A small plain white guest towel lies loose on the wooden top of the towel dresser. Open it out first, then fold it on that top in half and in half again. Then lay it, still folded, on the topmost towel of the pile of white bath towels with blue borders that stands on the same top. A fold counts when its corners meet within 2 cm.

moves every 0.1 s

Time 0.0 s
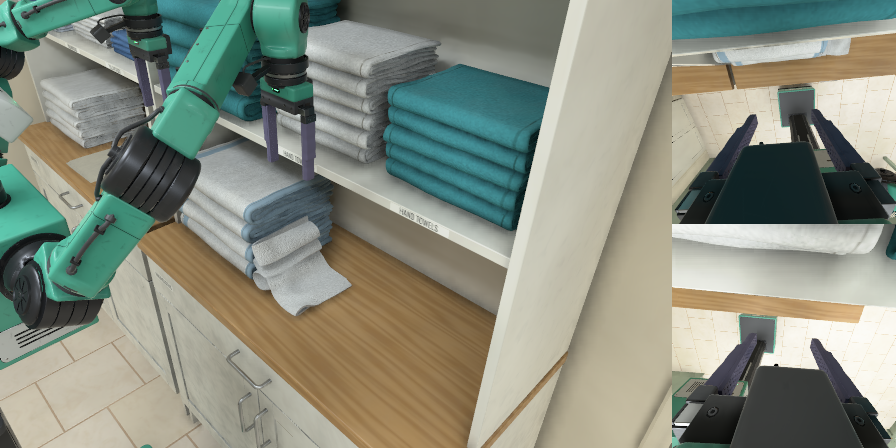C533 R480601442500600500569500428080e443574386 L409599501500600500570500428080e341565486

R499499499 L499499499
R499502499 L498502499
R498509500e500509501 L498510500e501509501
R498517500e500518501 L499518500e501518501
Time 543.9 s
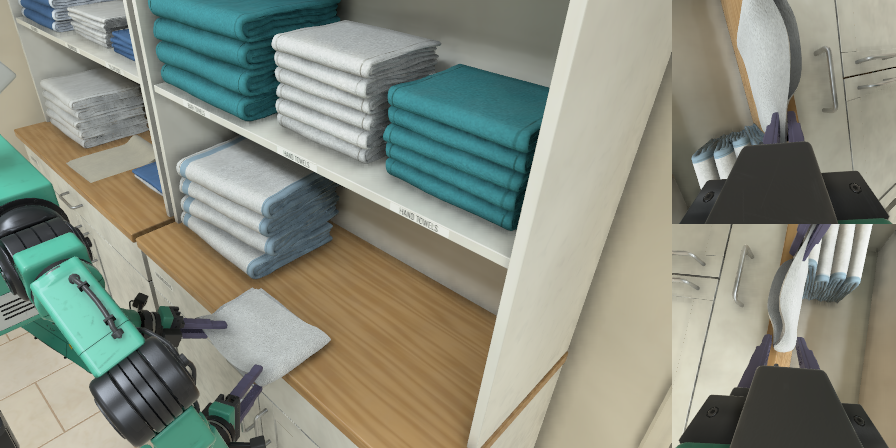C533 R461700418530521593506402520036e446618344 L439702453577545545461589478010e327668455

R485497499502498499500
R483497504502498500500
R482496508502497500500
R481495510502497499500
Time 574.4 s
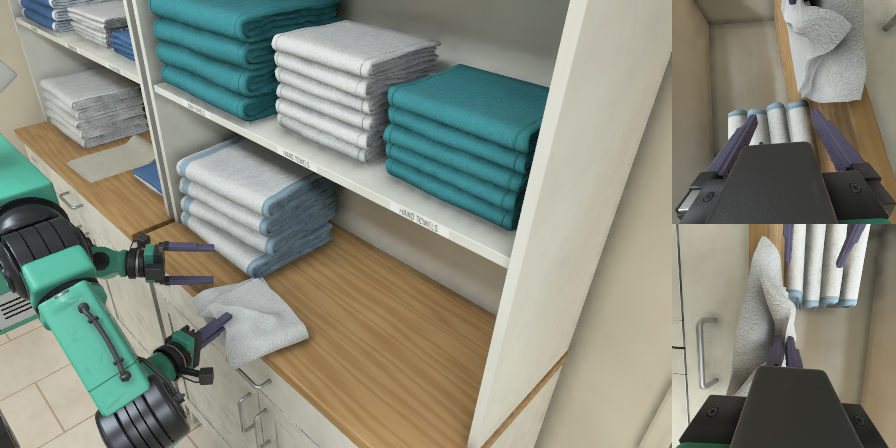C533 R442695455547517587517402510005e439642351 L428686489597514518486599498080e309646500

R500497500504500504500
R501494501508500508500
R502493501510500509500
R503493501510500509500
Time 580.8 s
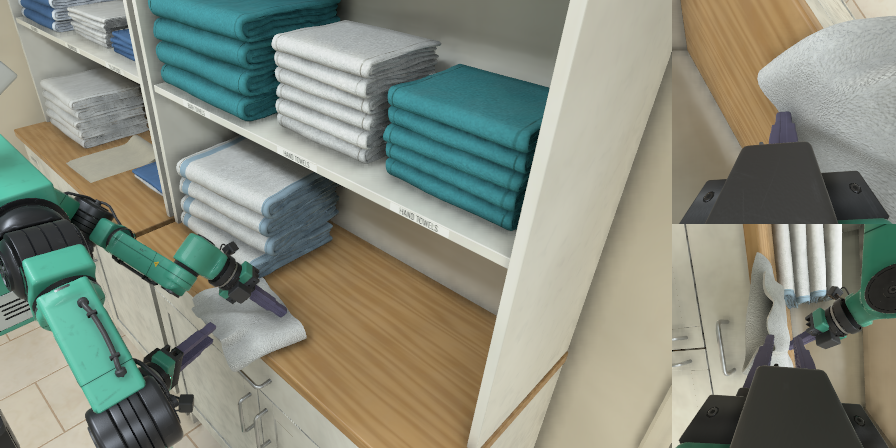C533 R435693442546513588527404500029e439636346 L470698461566574510427567490000e363655485

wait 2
L499501501
L500502500
L506502498500501499500
L513501497500502498500
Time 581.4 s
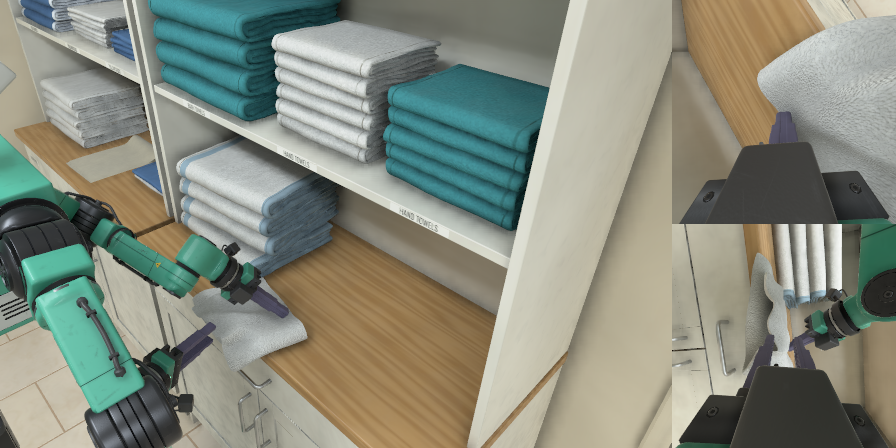C533 R435693442546513588527404500029e439637346 L472699461567573509427568490000e364654485

L518501497500503497500
L519501499500502497500
L518501501500502497500
L517501503500502497500
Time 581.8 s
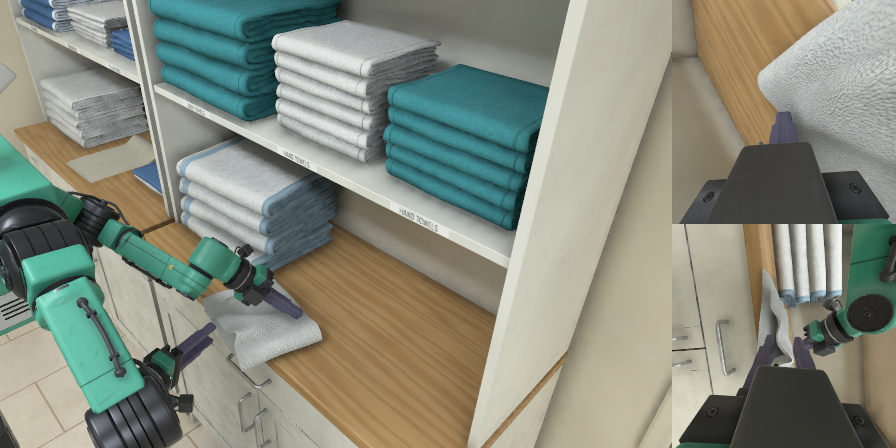C533 R435693442546513588527404500029e439637347 L480699460570571507430571493000e368653482

L517501505500501497500
L518501505500501497500
L518501505
L518500505500501498500
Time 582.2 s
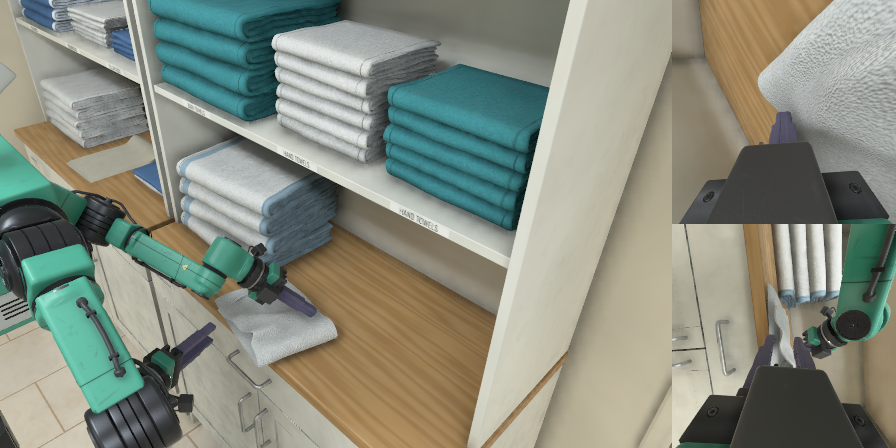C533 R435693442546513588527404500029e439637346 L487698462573568506432573494000e373650479

L518500506500501497500
L517501506500501497500
L510501504
L503501502500500499500
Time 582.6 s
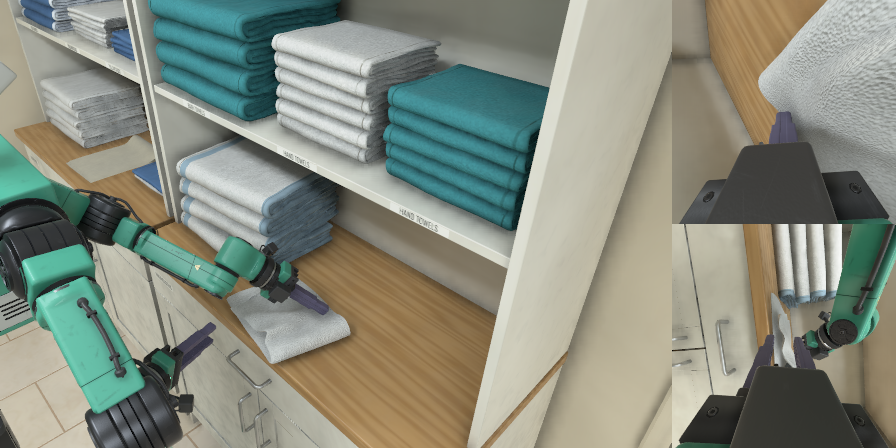C533 R435693442546513588527404500029e439637346 L493698464575566505434575495000e377647476

hold
L499501501
L499500501
L499494501
L497486501
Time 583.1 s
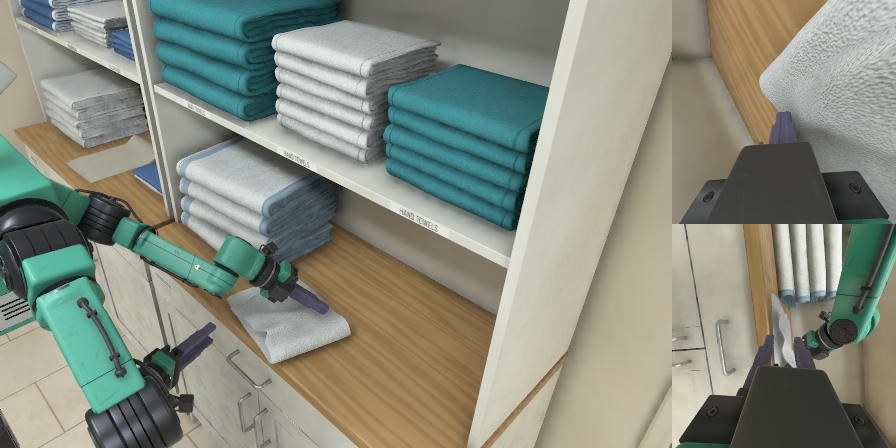C533 R435693442546513588527404500029e439637346 L493697464575566505434575495000e377648477

R501497496 L485477500500498499500
R503494492500500499500 L472472500501496499500
R505492491500500498500 L464474501501495497500
R506491491500500497504 L461478503500495495510
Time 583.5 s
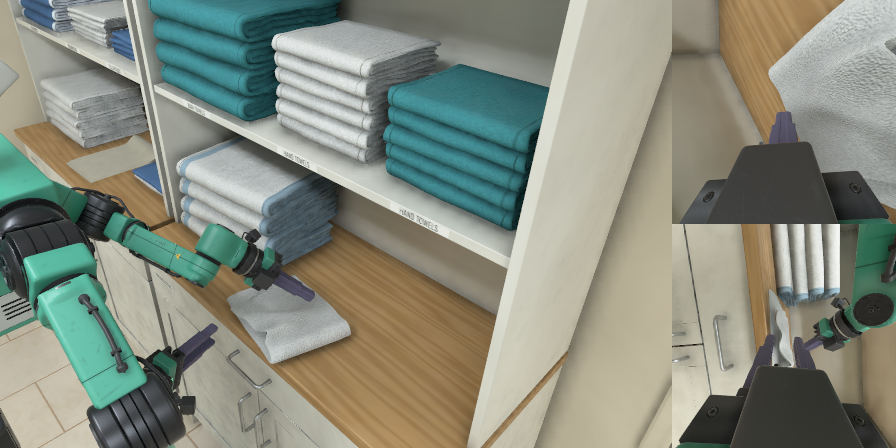C533 R437691439546513588526403500029e440633345 L484688464576564509436577493000e369651484

R508490493499501495500 L460482505501496494507e467511519
R509490494499501494507 L460486506501496493508
R510489495499501493500 L459490508501496492500
R510488496499502492500 L457493509502496490506
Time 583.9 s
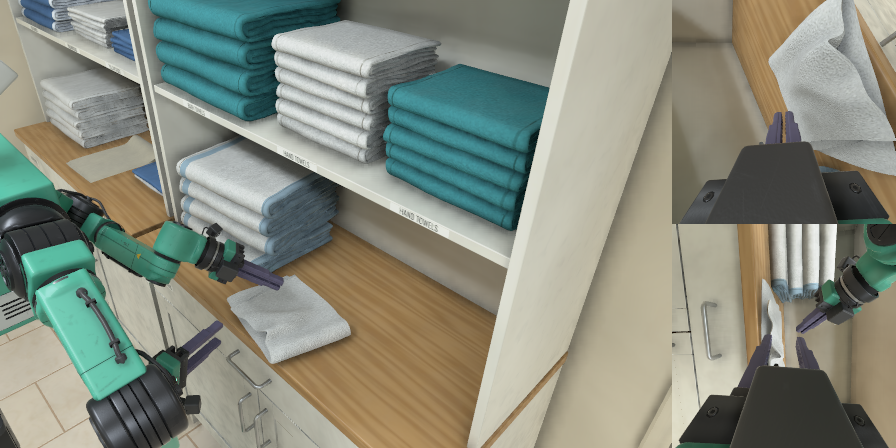C533 R441687436547510588518402501036e442629344 L467681466582556514445583490004e353656491

R510488496499502491500 L456495510502496489500
R510488496499502492505 L457496511502497489500
R510487497500501493500 L459499513502498489500
R509488498500501494505 L460502515502499489506
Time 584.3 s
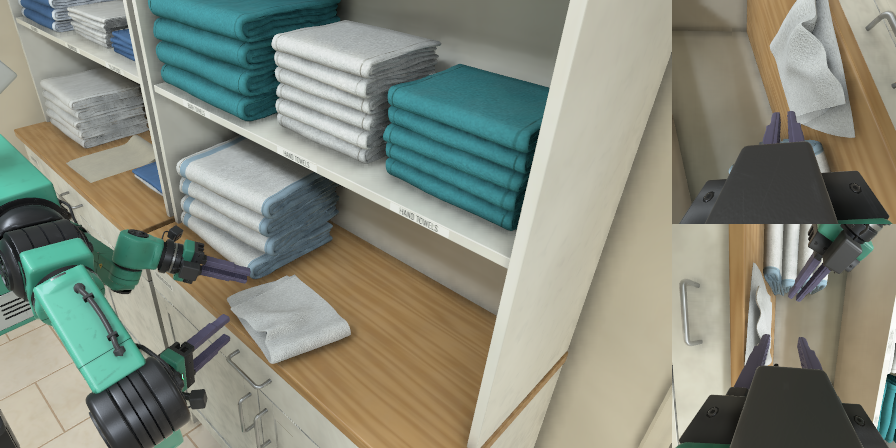C533 R446682435550506586507400502041e443625344 L449680471588542520459591491010e332658494

R509488498501501494500 L462505517502501488500
R508488499501501495505 L464507518502502488504e456482510
R508488499501501497500 L465512520503504489500e462478512
R507489500502500499500 L469515520503505490500e471477512
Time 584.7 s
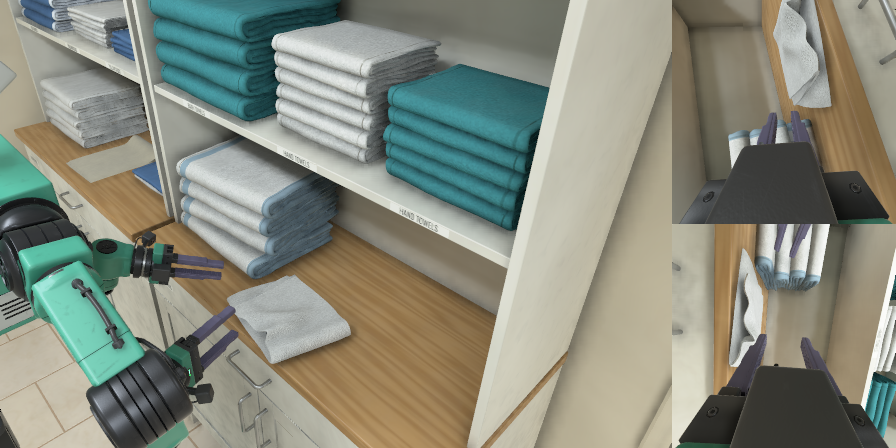C533 R450677434551501586500400501051e444622344 L434683479595527519474596495020e314651498

R504493500 L480512513501504494500e484485508
L492506505
L499501500500501499500
R499499499
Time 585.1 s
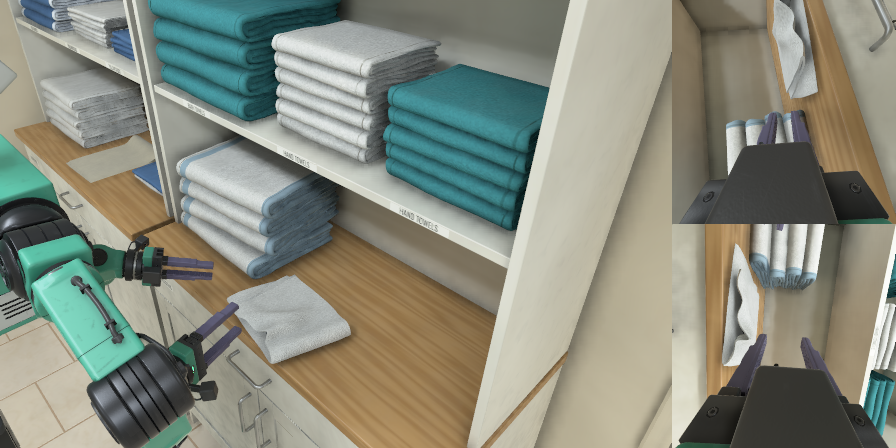C533 R451676434551500586500400500051e445621344 L429686482596521516479598496020e310647500

hold
L498500500
R501500500500501499500
R506500501499503499500 L499500500
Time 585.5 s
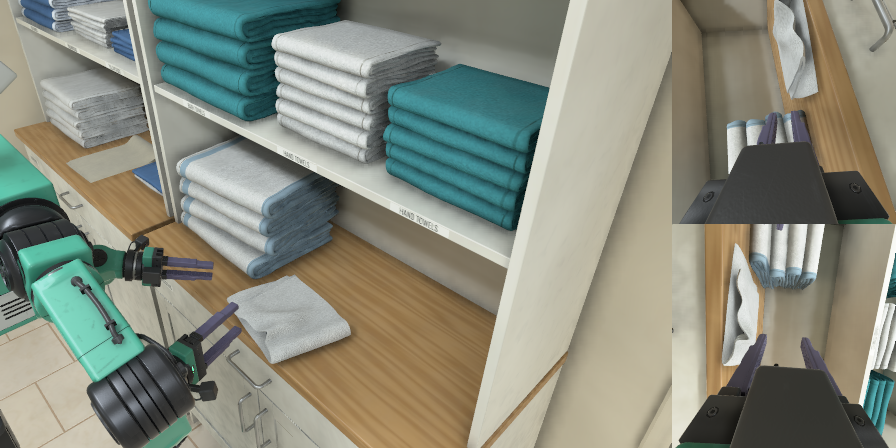C533 R451676434552500586500400500051e445621344 L429686482597521516480598497020e310647500

R513499503499506499500
R521498505499509500500
R528499505498512500500
R533499505497514500500e503507506
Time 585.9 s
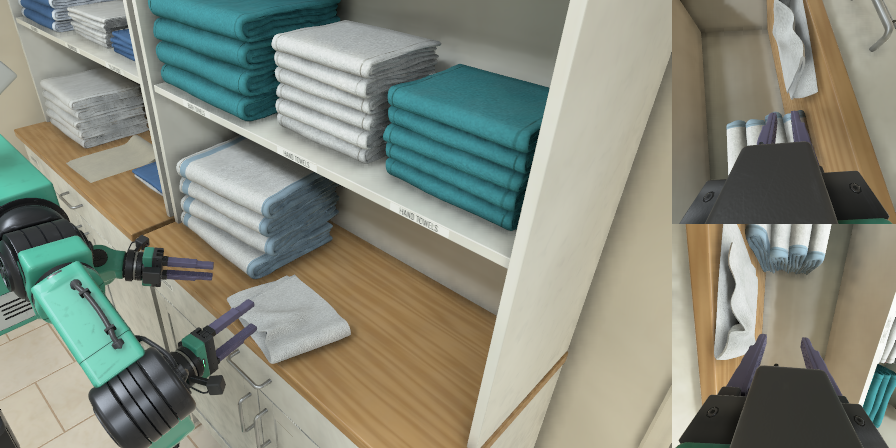C533 R460676436562501579500400502051e445623345 L429686482597521516479598497020e310647500

R537500505496516501500e504507506
R541501504495517503500e504508508
R542504504494518505500e504510509
R541506503492518507500e504510510
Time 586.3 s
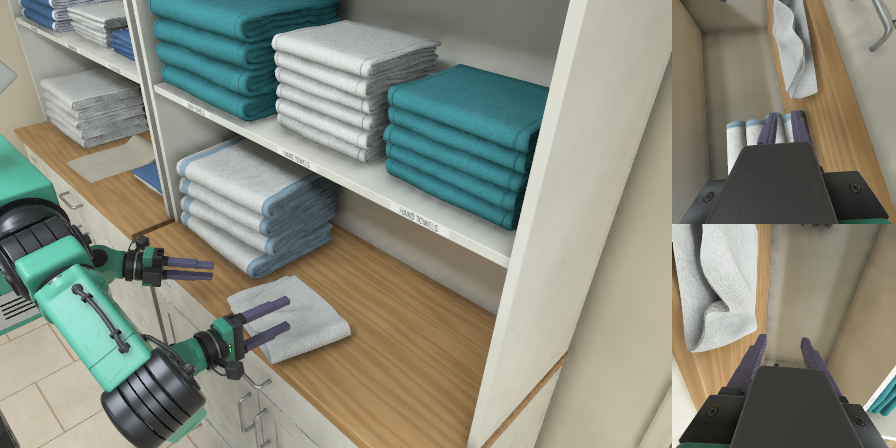C533 R478676439579509561504400508051e447626348 L429686482597521516479598496020e310647500

R537509504491518510500e505511512
R532511505491516513500e506511514
R526514507490514516500e507510515
R519516510489511518500e508508517
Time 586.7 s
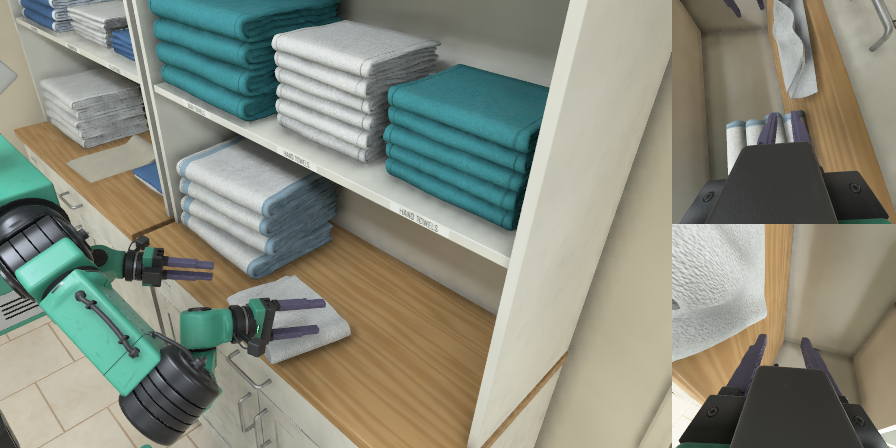C533 R492682441587530539525405518051e449631354 L429686482597521516479598496020e310647500

R512516513489507520500e509506518
R504515515489503521500e510502518
R497512517489499521500e511498518
R493507516488497521500e511496518
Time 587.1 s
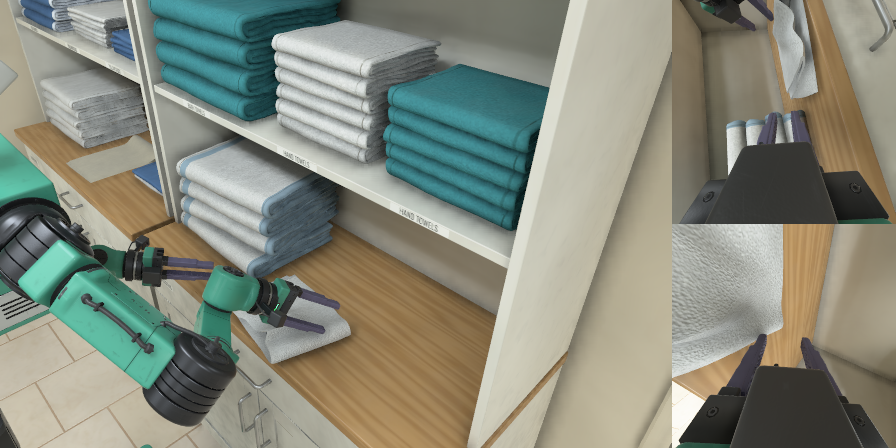C533 R496688448575560527552420531051e453632361 L429686482597521516479598496020e310647500

R491503514488495520500e511494517
R488499513488493518500e511491517
R486496511488491517500e511489516
R482493510489489517500e510488515
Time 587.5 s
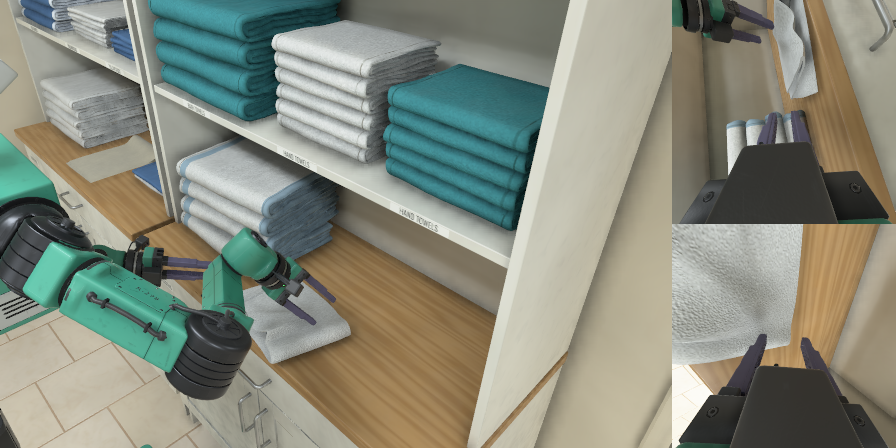C533 R492688454554582520566444550051e458629368 L429686482597521516480598496020e310647500

R479491510490488516500e509488514
R477489509492488515500e508487513
R477489508493488514500e507488512
R478488507494488512500e506488510
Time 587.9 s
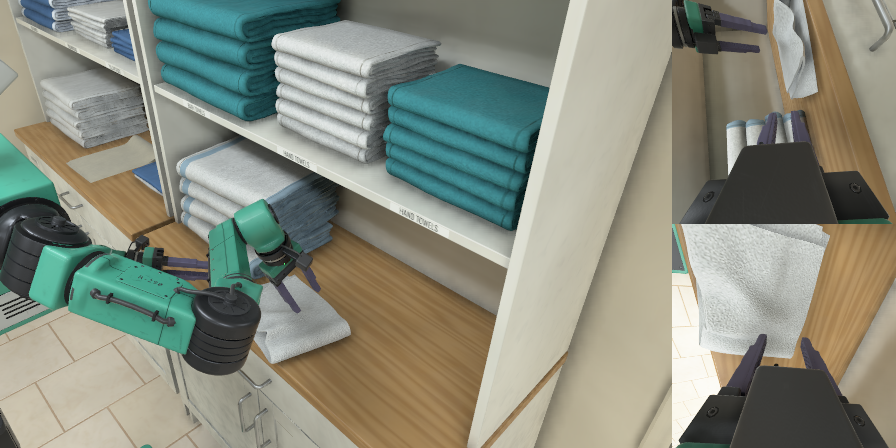C533 R483684458532593517565466568051e461623374 L429686482597521516480598496020e310647500

R480489505496490510500e505489509
R482490503497491508500e503492506
R485491502497493507500e502495504
R489493502498495505500e502495505
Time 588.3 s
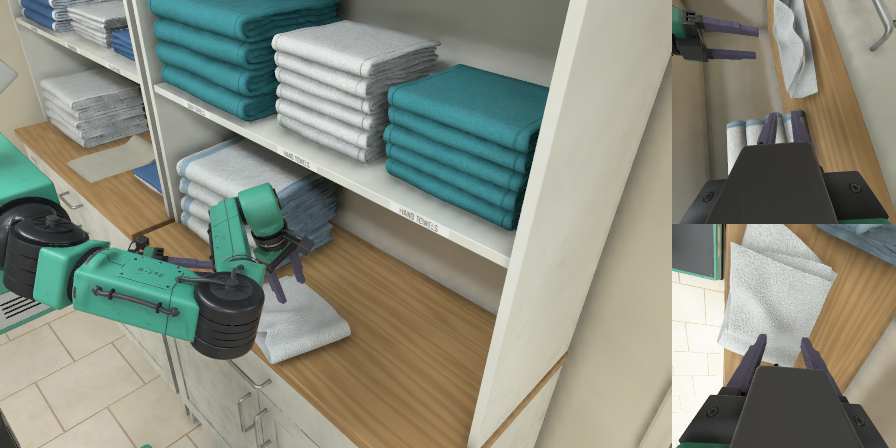C533 R475680460518597515559478578051e462620376 L429686482597521516480598496020e310647500

R494496501499497503500
hold
hold
R500500499500499500503
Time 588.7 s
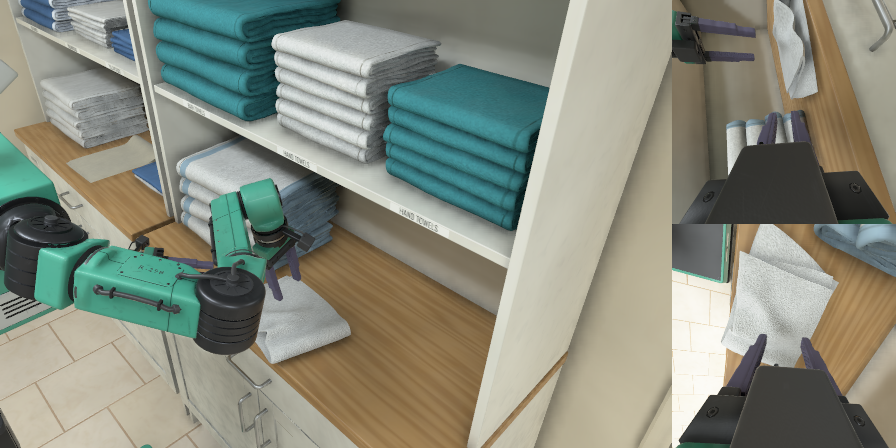C533 R474680460514598514557480580051e463619377 L429686482597521516480598496020e310647500

R499504500499493500500
R499507501497486501507
R499509501496482501500
R499509502496481501503
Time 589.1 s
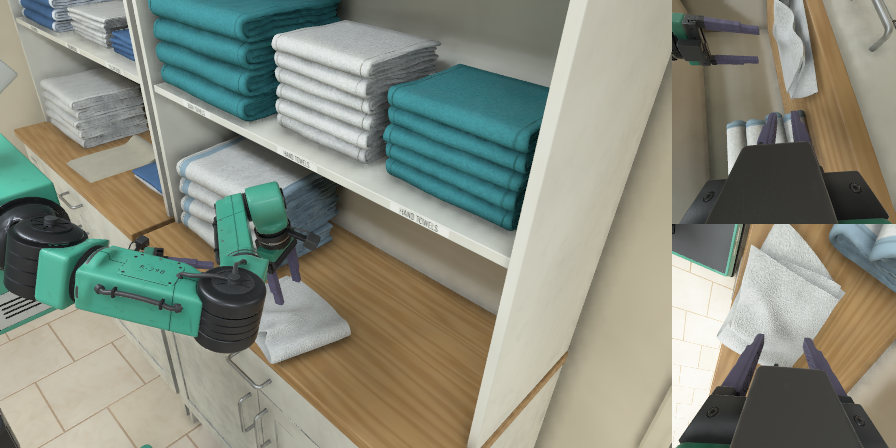C533 R474682461511599513542484589058e463619378 L429686482597521516479598496020e310647500

R498509501497482501500
R498509501497482501504
R499509501496482501500
R499509501496482501503
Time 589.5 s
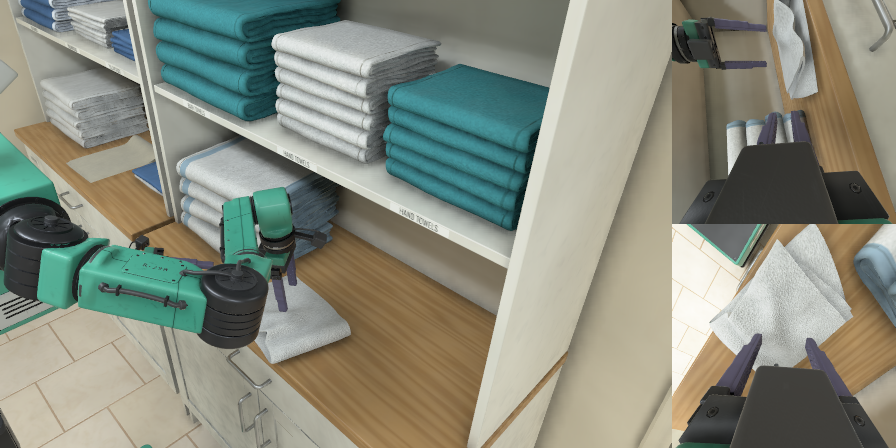C533 R473687461506599509517490598065e463620382 L429686482597521516480598497020e310647500

R499509501496482501500
R499509501497482501504
R499508501497482501500
R499508500496482501504
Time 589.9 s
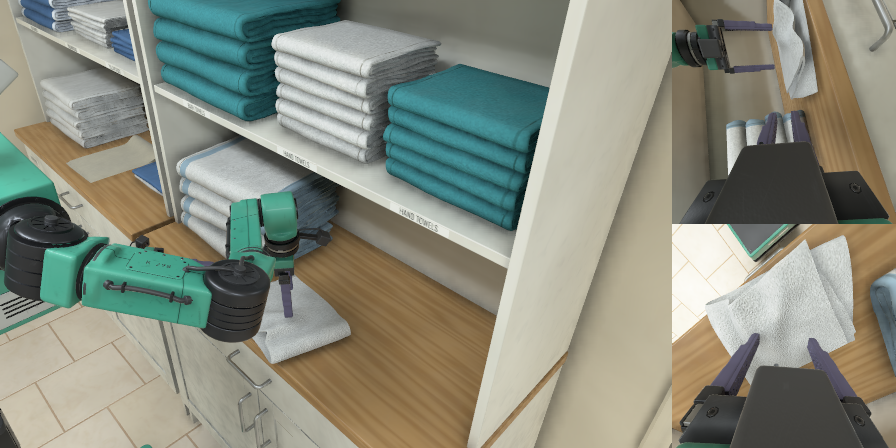C533 R473691462502600505490495599072e463622385 L429686482597521516479598496020e310647500

R500508500496482501500
R500509501497483501500
R499512500498489501500
R499515499
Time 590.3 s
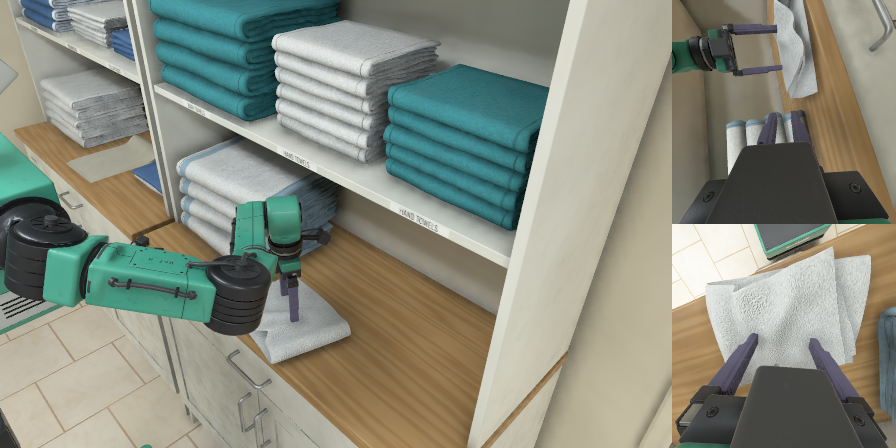C533 R474695462500600500468500595076e463623389 L429686482597521516479598496020e310647500

R499514499
R500511500
R504506500500505499500
R508503501500511500500
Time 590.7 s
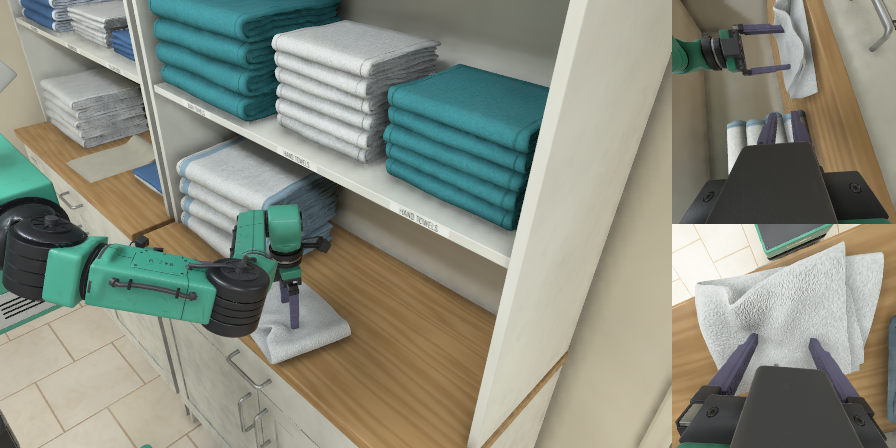C533 R474700462500600500469500595076e462625390 L428686482597521516480598497020e310647500

R512502502500514500500e501497506
R513502502500515500500e501497506
R513502501500517499500e500500505
R512502500500518499500e499502504
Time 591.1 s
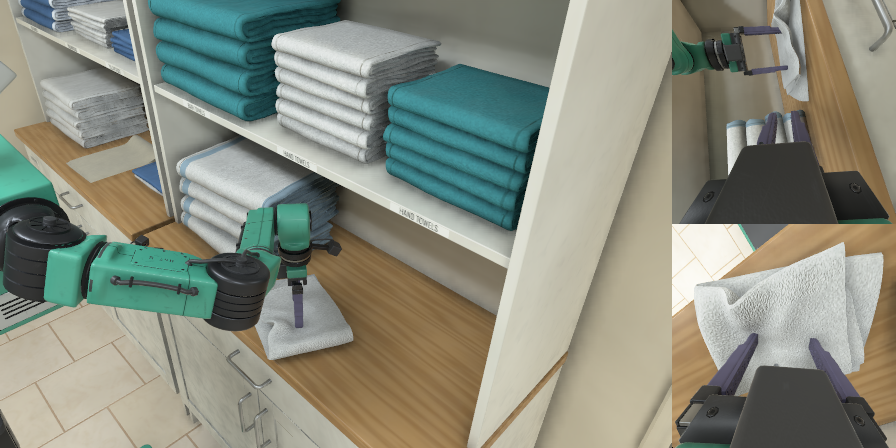C533 R478700464500600500490500600076e462624393 L429686482597521516480598496020e310647500

R512502500500519499500
R512502500500519500500
R512502501500519500500
R512502501500520500497
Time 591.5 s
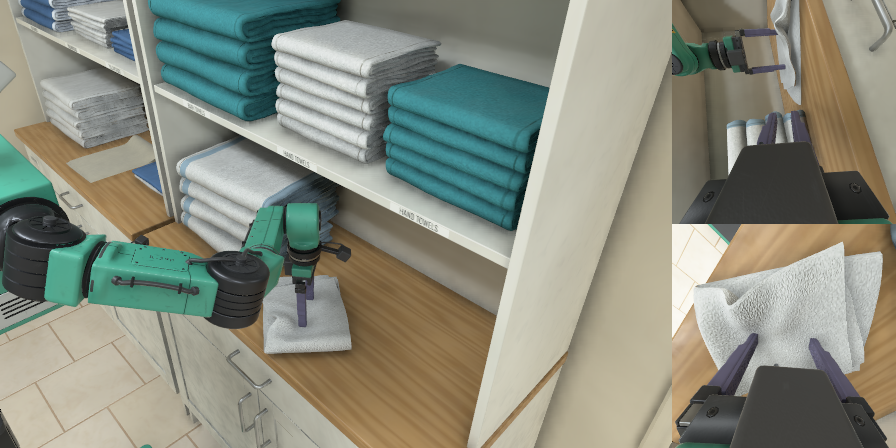C533 R483700464500600500517500599076e462624394 L428686482597521516480598497020e310647500

R512502501500521499509
R512502500500521499500
R508502500500522499500
R505502500500522500500
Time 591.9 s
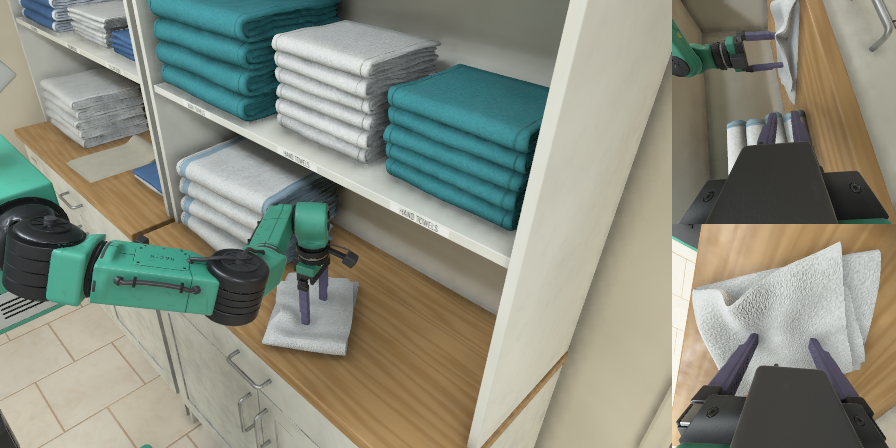C533 R487700465500600500546500589075e461625396 L428686482597521516480598496020e310647500

R502502499500522500500
R500502499500521500500
R499502499500514500500
hold
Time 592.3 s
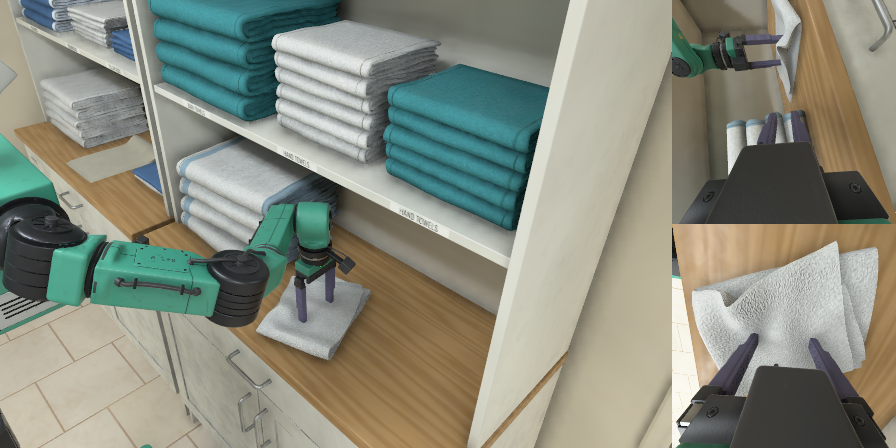C533 R488700465500600501567499574075e461626396 L429686482597521516480598496020e310647500

hold
hold
R499502498499508500500
R499501498499516500500
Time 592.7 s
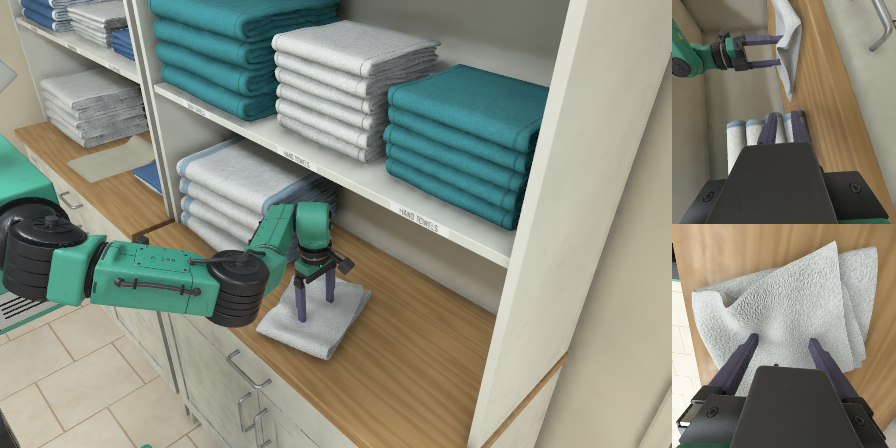C533 R488700465500600500570499571075e461626397 L429686482597521516480598496020e310647500

R499501499500520500500
R500502499500520500500
R500502499500520500500
R499501499500520500500
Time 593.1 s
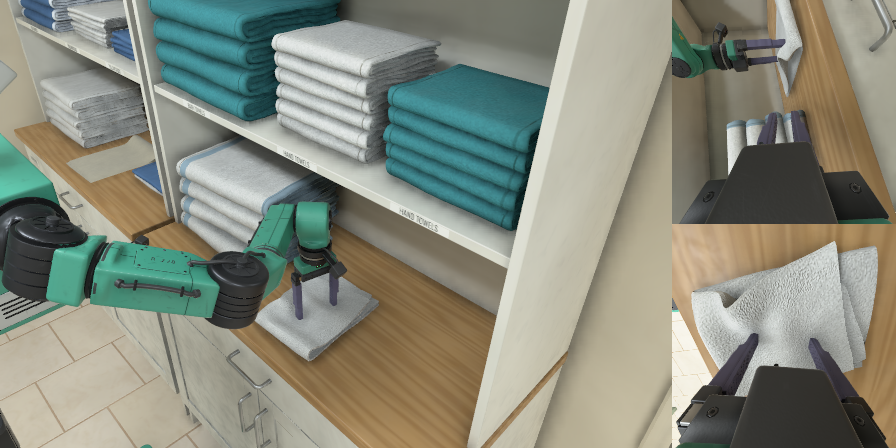C533 R488700465501600500587499549075e461627397 L428686482597521516480598496020e310647500

R499501499500520500500e500500501
R499502499500519501500
R499502499500519501500
R499502499500520500500
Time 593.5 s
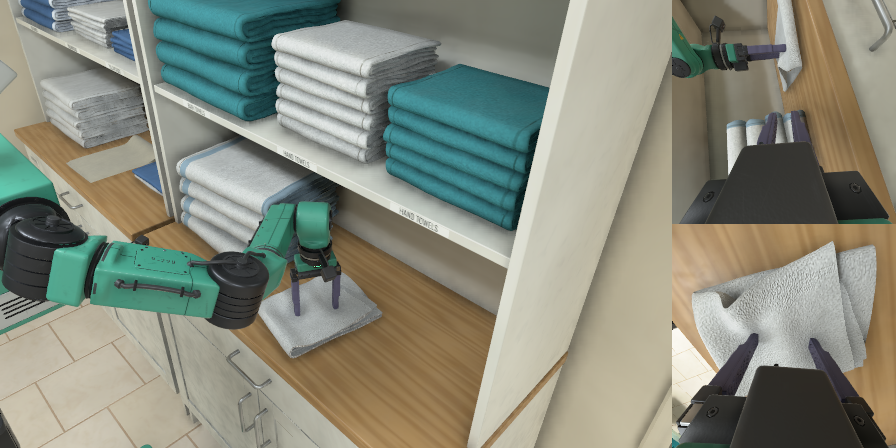C533 R488699465500600500597500524075e461627397 L429686482597521516480598496020e310647500

R499502498500520500500
R499501498500520500500
R499501499500520500500
R500502499500519500500
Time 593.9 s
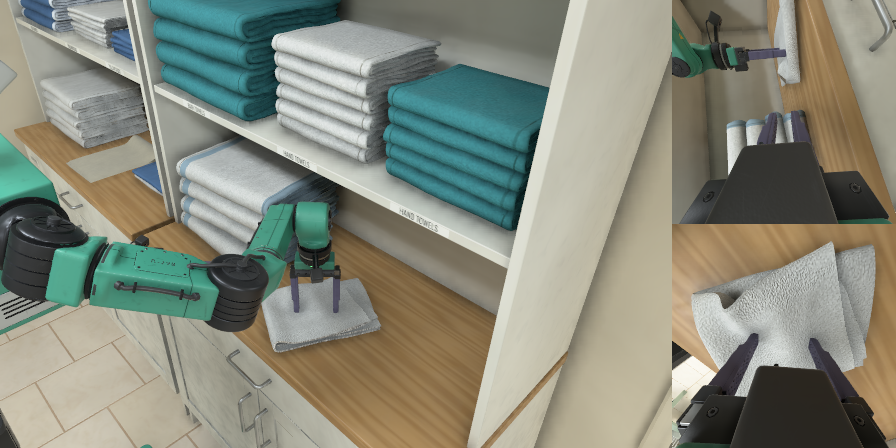C533 R488699465501600501600499496075e460628396 L429686482597521516480598496020e310647500

R500502499500519500500
R499501499499520501500
R499502499499520501500e500498503
R498502499500520500500
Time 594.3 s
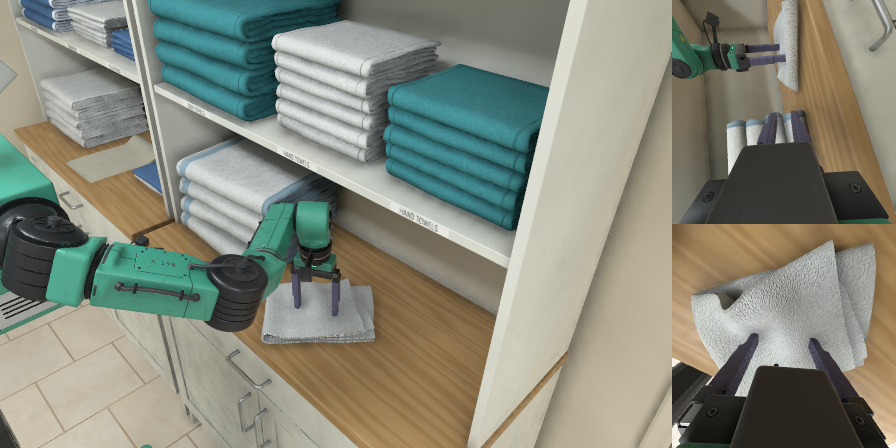C533 R488700465500600500595500469075e460628397 L429686482597521516480598496020e310647500

R496501497500520500500
R493502497500520500500
R490502497500519500500
R487501496500519501500
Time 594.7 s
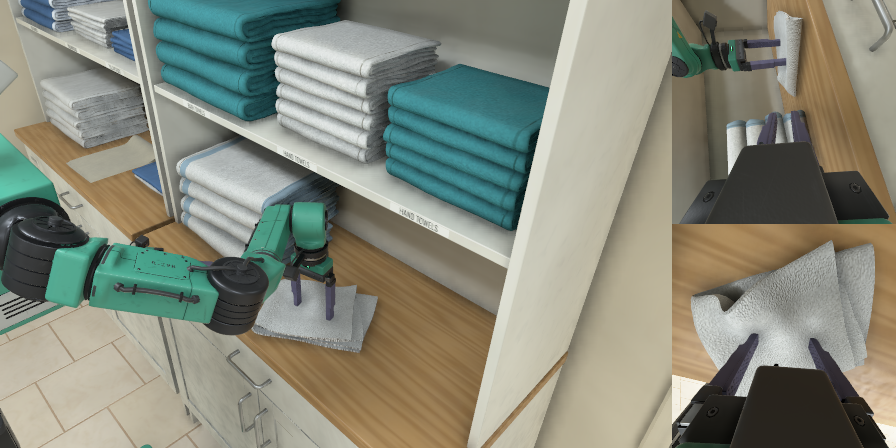C533 R486700465501600500583499444075e460628395 L429686482597521516480598496020e310647500

R486501496500520501500
R485502496500520501500
R484502496500519501500
R483502496500519501500
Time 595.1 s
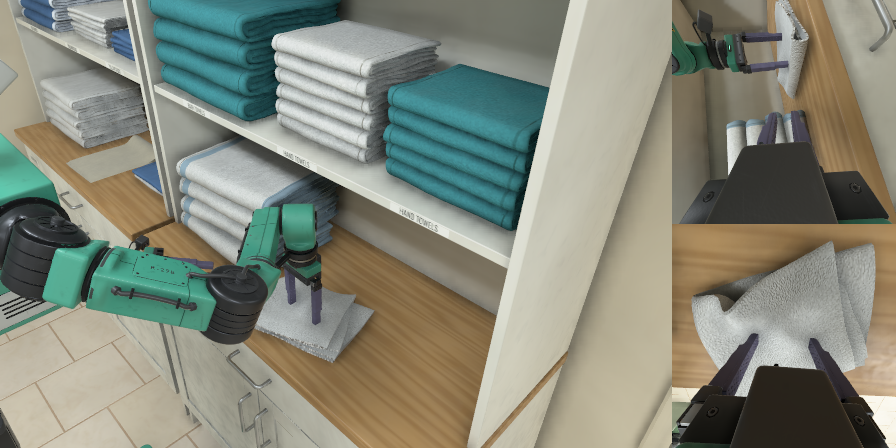C533 R480699464501600501564500423075e460630392 L429686482597521516480598496020e310647500

R482502496499520501500
R482502496499518501500
R480502495500511501500
R479502495500505501500
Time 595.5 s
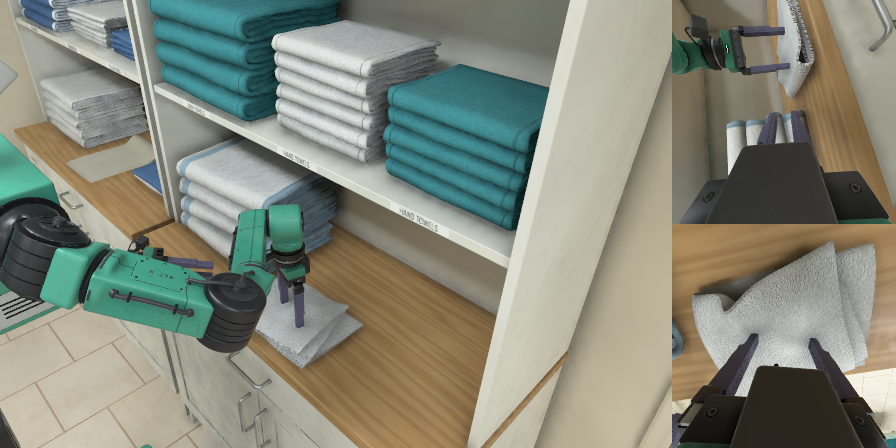C533 R474700462501600501545500411075e460631389 L429686482597521516480598496020e310647500

R485502496
R492502497
hold
hold
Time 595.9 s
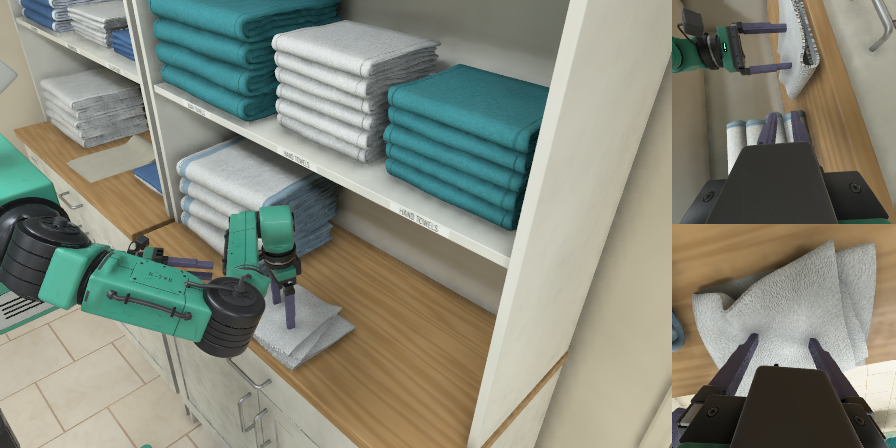C533 R470700462501600501544500410075e459632388 L429686482597521516480598496020e310647500

R493502496
R488502493
R484502490
R483502488499501500500
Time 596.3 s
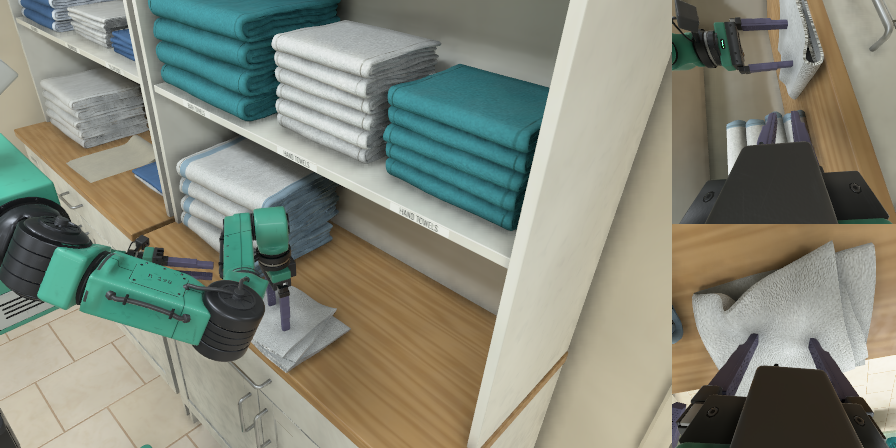C533 R467700460501600501544500410075e459632385 L429686482597521516480598496020e310647500

R484502489
R485502490500501501500
R488502492500501501500
R491501494
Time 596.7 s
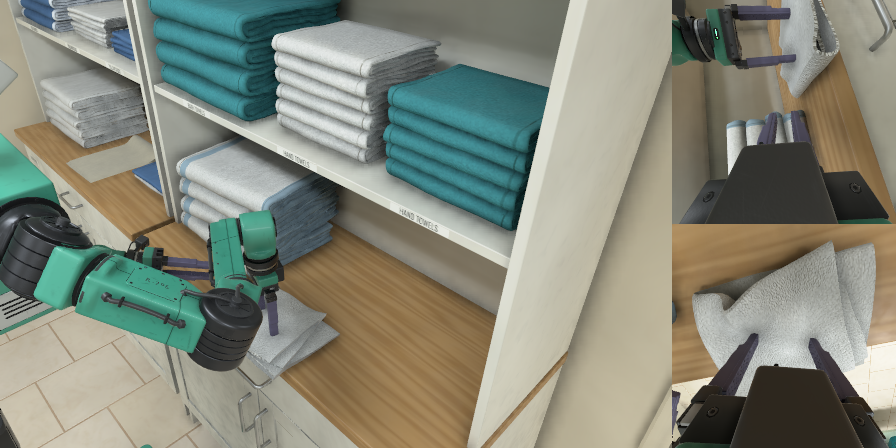C533 R462699456501600501543501409075e459632382 L429686482597521516480598496020e310647500

R494497496
R497490496e503493498
R503480493501500499500
R509471488503498496496
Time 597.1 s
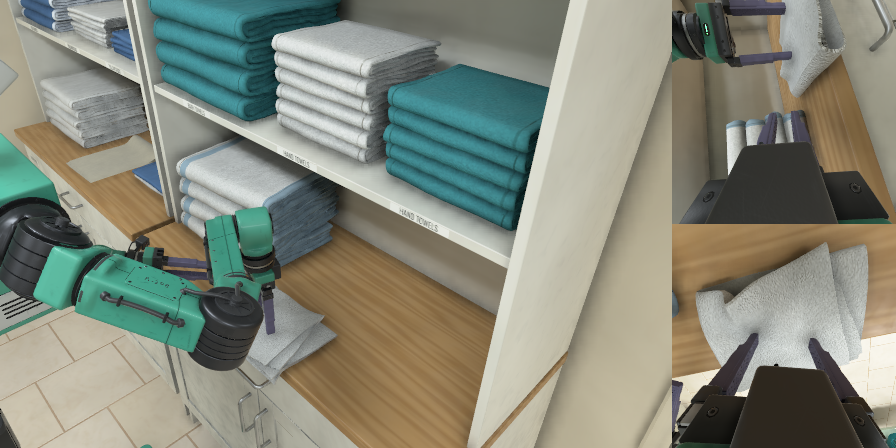C533 R461695455502600501543500410075e460630379 L429686483597521516480598496020e310647500

R513470484504495495497
R516474482504492495486
R518478482503490496500
R519479482503489496478
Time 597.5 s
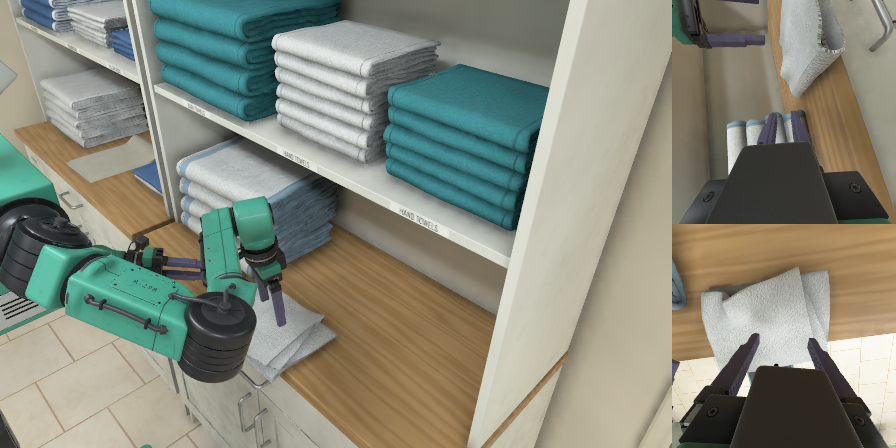C533 R468684448508599508552502415070e460623369 L429686482597521516480598497020e310647500

R520482481502488495500
R520485482502487495500
R512491488501491497500
R504496495
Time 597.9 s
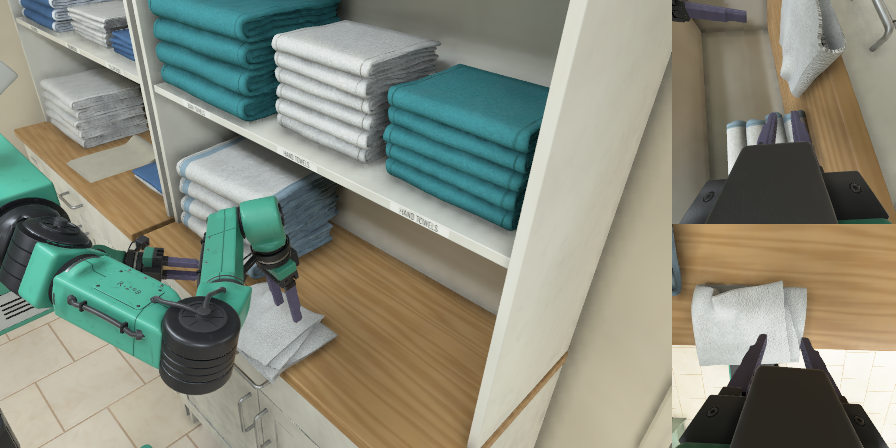C533 R475678441513598513566501425050e457617360 L429686482597521516480598497020e310647500

hold
hold
hold
hold
hold
